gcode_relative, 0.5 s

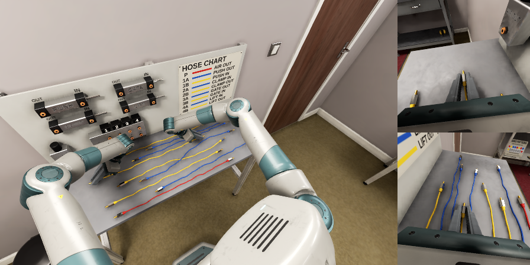R 681 -294 19, -2 -71 -71, -100 2 0, 14. L 687 302 20, 1 71 -70, 100 -1 0, 14. Base. Camera 111 124 868, 54 -38 -75, -52 -85 6

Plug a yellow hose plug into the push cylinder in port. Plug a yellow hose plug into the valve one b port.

T1 G91 G1 X25.1 Y25.0 Z48.1 A0.1 B-0.2 C15.8 S0.0
T2 G91 G1 X5.3 Y1.5 Z87.2 A0.4 B0.1 C-16.0 S0.0
